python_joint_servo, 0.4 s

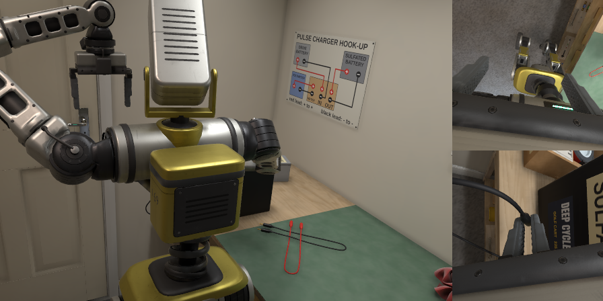R joints 49 39 -74 102 13 -94 38, 513 -248 117, 55 -45 -70, 16 -76 62, 11. L joints 141 41 -84 116 144 -105 85, 231 131 517, 0 0 -100, 0 -100 0, 110. Torso joints 475. Base. Camera -703 283 754, 82 -45 -35, -45 -89 7
right.servo_j([0.859, 0.672, -1.283, 1.777, 0.218, -1.638, 0.667])
right.gripper.move(0.011)
left.servo_j([2.465, 0.718, -1.459, 2.032, 2.518, -1.832, 1.490])
left.gripper.move(0.110)
torso.move(0.475)
base.move(0.000, 0.000, 0.000)

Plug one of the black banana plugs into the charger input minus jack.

right.servo_j([0.822, 0.642, -1.178, 1.747, 0.213, -1.684, 0.870])
right.gripper.move(0.000)
